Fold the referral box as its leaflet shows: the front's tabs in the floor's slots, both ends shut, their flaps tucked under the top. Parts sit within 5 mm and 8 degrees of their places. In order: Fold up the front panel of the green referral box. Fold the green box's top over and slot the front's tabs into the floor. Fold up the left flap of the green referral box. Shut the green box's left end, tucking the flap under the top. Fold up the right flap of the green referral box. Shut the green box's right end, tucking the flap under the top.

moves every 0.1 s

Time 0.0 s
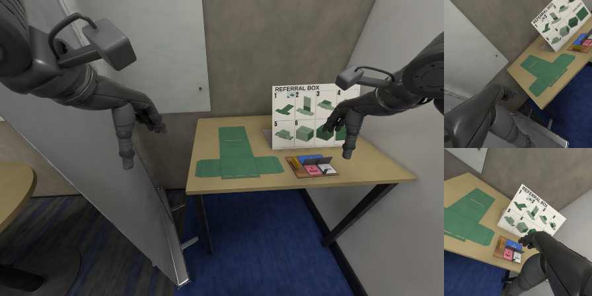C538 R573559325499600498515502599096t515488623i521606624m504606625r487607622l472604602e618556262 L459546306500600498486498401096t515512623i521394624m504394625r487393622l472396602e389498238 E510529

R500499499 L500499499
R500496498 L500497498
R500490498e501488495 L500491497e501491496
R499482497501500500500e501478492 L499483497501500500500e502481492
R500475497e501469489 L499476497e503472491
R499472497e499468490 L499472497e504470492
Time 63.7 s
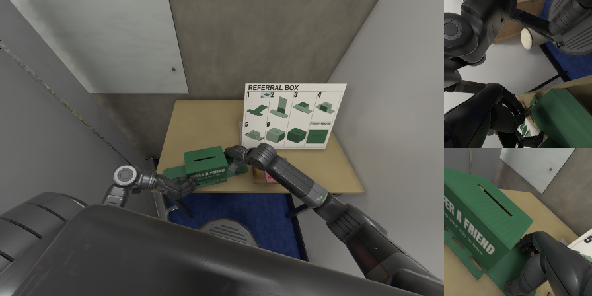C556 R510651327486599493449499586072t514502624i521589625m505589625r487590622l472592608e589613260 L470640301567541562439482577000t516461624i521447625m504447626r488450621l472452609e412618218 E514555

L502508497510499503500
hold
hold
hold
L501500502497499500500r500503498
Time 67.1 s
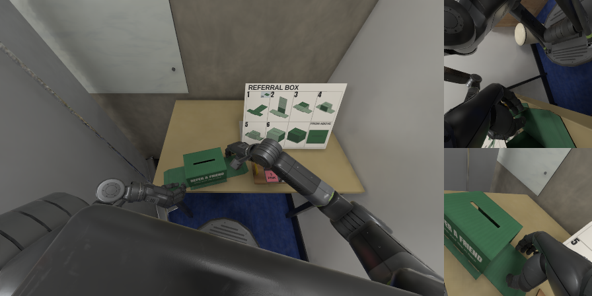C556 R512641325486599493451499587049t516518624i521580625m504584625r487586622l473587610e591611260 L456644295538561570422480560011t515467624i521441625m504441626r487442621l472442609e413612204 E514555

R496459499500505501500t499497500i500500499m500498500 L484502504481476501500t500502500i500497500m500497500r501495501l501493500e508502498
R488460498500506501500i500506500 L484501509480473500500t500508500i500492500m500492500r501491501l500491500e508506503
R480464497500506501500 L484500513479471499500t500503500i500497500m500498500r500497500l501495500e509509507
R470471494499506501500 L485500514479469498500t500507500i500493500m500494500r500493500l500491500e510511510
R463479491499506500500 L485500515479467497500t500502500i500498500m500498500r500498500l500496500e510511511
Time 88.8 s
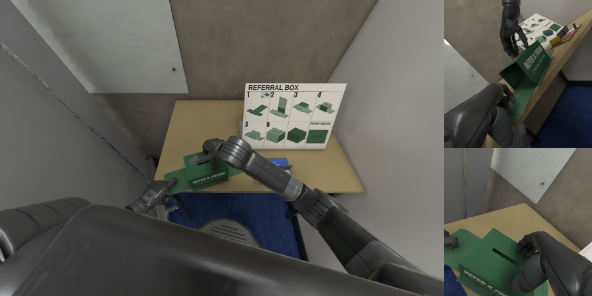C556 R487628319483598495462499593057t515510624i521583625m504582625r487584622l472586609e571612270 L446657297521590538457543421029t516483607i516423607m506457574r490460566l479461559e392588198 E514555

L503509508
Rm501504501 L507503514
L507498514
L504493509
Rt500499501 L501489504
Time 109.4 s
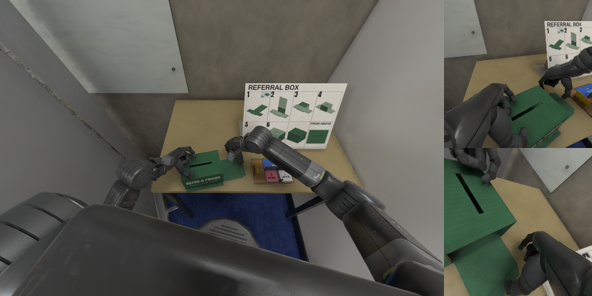C556 R513647333507599489439513578044t515506622i515585619m506543574r490540566l479539560e587603272 L471631314559581500503498400038t516489614i515417614m506457575r490460566l479461559e411620222 E514555

R500512502t501512484i501491486
R500512502t500505491i500497493 L501501500
R501512501t500505492i500498496 L501502500
R501512500t499505499i500496500m500500499r500500499l500501499
R501512499t500501498i500499499m501500500r500501500 Lt499500500
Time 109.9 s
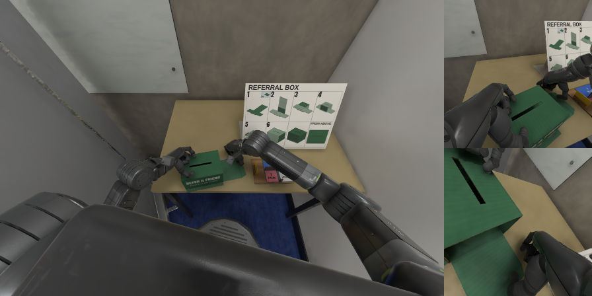C556 R513653334507599489439513578028t515517608i516576608m506543574r490540566l479539559e586605271 L471632315559580500503498400038t516489614i515417614m506457575r490460566l479461559e411620222 E514555

R501509498t500503499i500497499r500500499
R501507497t501499498i500501499m500500501r500500501
R502504495l500500501
R502502492i500502500 Li499500500
R505501487e510500493 Lt498500499
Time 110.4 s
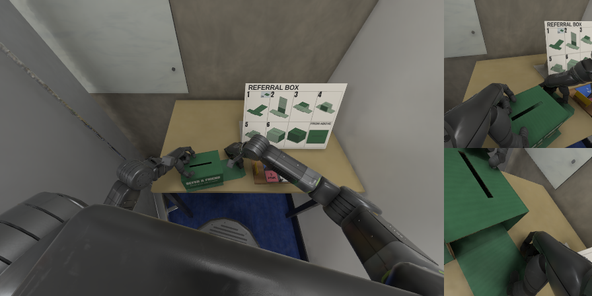C556 R514655332507599490439512578029t516517607i516577607m506543575r490540566l479539560e587607269 L471632315559580500503498400038t516489614i515417614m506457575r490460566l479461559e411620222 E514555

R508501483
R510501479
R510501476i500500501
R509501474 Li500499500
R508501474i500499501 Lt500500501
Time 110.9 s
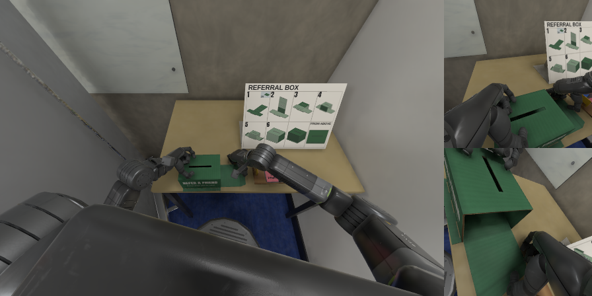C556 R517655322507599490439512579029t516517607i516579608m506543575r490540567l479539560e593607264 L471632315559580500503498400037t514489612i515418614m506457575r490460566l479461559e411620222 E514555

R505501476
R504501480 Li499498500
R502501486 Lt500500501
R501501490i500498500
R500501494 Li500499501
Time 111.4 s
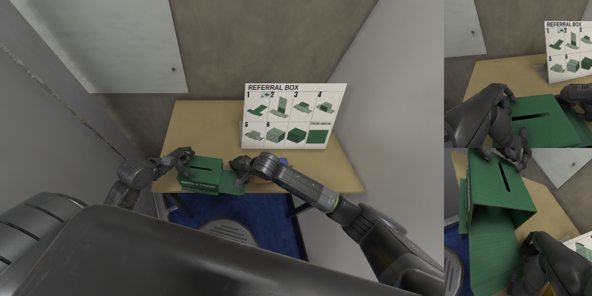C556 R519655314507599490439512579029t516517607i516578608m506543575r490540567l479539560e597609259 L471632315559580500503498400039t515490614i514417614m506457575r490460566l479461559e411619223 E514555

Li500500501
hold
Lt499499500
hold
R501497500 L501503500
R501490500 L501504500t499499500
R501487491506500505500 L501506500
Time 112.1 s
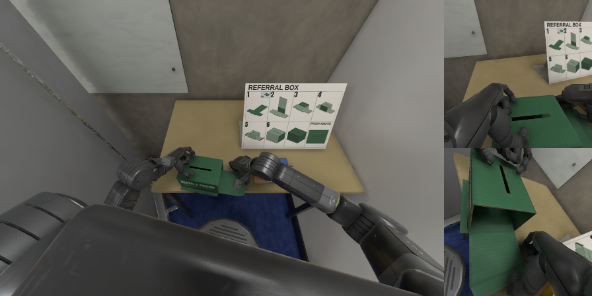C556 R519653314507599490439512579029t516517607i516577608m506543575r490540567l479539560e597609259 L471632315559580500503498400038t516489614i515417615m506457575r490460566l479461559e411619222 E514555

R500490474516500513500 L501508500t499499500
R500496458525500519500 L501508500
R498497452529500522500i500501500 Li500499500
R497502460526499520500 Lt497499500
R498512474520499515500 Li499500500
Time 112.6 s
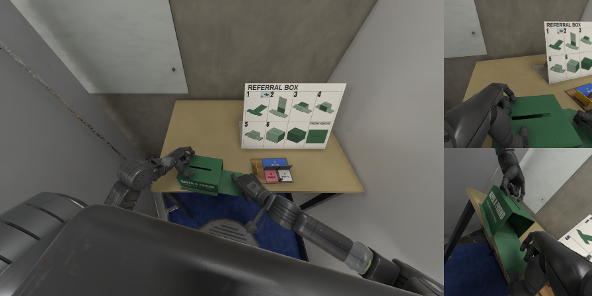C556 R517651298478594527443465574029t516517607i516577608m506543575r490540567l479539560e607613228 L471632315559580501503499400037t517488613i516416614m506457575r490460566l479461559e410619223 E514555

R499519490512499509500
R499517500 Lt496500501i499501501
R497510508
R493504513 Li499501501
R492499512 Lt495500501
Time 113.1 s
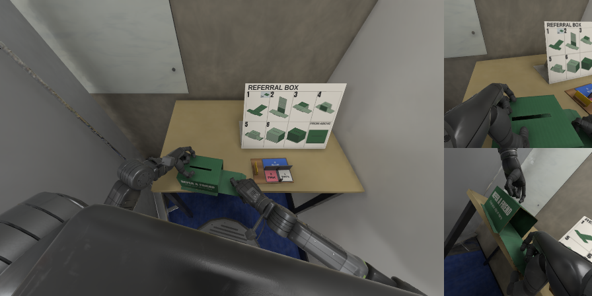C556 R515657299472590533444456571029t516517607i516577608m506543575r490540567l479539560e604615219 L471632315560580501503499400038t516489613i516417614m506457575r490460566l479461559e411620223 E514555

R494494507500500500500
R498489503 Li498501501
R499486502
R500486504 Lt494499501
R501486506498500500500 Li499500501
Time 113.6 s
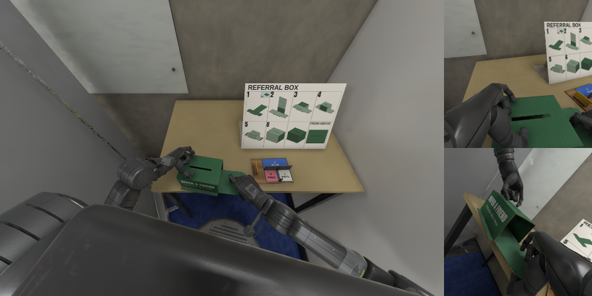C556 R514652300472590533444457571029t516517607i516577608m506543575r490540567l479539560e604616222 L471632315560580501503499400038t516490613i515417614m506457575r490460566l479461559e411620223 E514555

R501483509497499500500e509491521
R499478511495499500500
R494473513494498499500
R489471513493498499500
R484472513493498499500t499500500 Lt494499501
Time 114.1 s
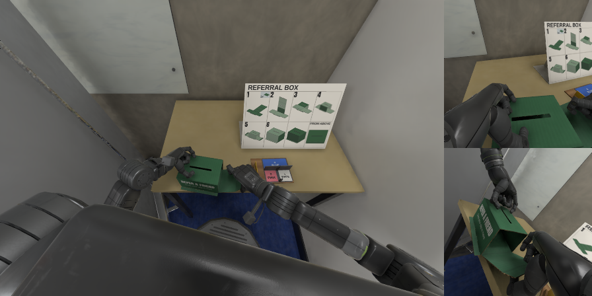C556 R511641305473593525442463573029t516517607i516577608m506543575r490540567l479539560e607612235 L471632315560580501503499400038t516489613i515417614m506457575r490460566l479461559e411620223 E514555

R480475512494499500500
R481481509495499500500
R489489505
Li499500501
hold
Rt501500500 Lt493499501
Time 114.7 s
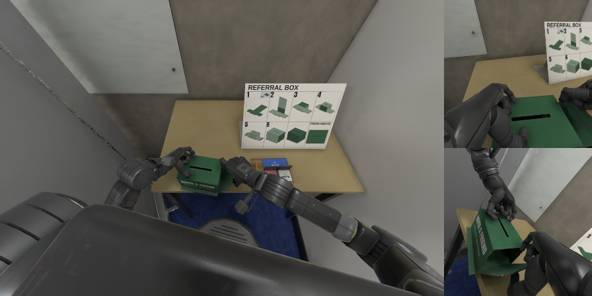C556 R505635307473594520442467574029t515517607i516577608m506543575r490540567l479539560e602612245 L471632315560580501503499400038t516489613i515417614m506457575r490460566l479461559e411620223 E514555

hold
hold
R500500503
Li500500501
hold
R500500502
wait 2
R505500498497501503500t500499501i500501500
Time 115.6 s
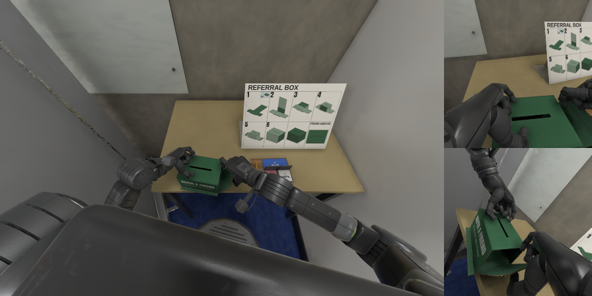C556 R505635308473594520442467574029t516516607i516577608m506543575r490540567l479539560e602612246 L471632315560580501503498400038t516489614i515417615m506457575r490460566l479461559e411620223 E514555

R511500494494502506500t499498501i499502501 Lt492500500
R515501491492502508500t499497502 Li499500500
R517502492493502507500t499496503i499503503
R522506495494506500500t499496506i499504506
R526512497496508492500t500498503i500502504
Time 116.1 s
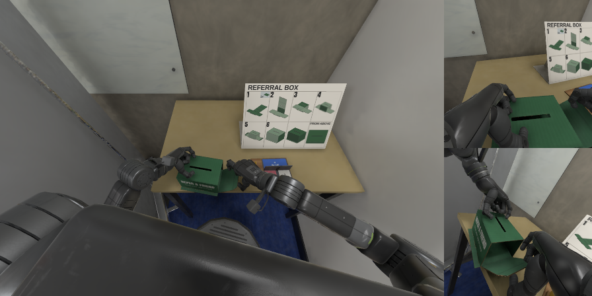C556 R512636304466593512448470580036t515512611i515581611m506543575r490540567l479539560e608609240 L471632315560580500503498400038t515489613i515417614m506457575r490460566l479461559e411620223 E514555

R523519499498507486500t500497506i500504507
R517524501499503485500
R504526501501496488500
R495525501502491492500t500499502
R489519501499491492500e492501517
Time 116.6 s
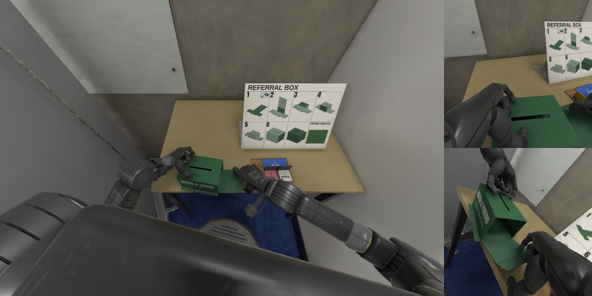C556 R519646303484598513444481580041t515509617i515586618m506543575r490540567l479539560e608610239 L471632315560580500503498400038t515489613i515417614m506457575r490460566l479461559e411620223 E514555

R489513502494495490500 Li500501500
R492505504491499488500
R496501504489501487500 Li500501501
R498498503488500487500
R499499503488500488500 L500508500500500501500i500501501
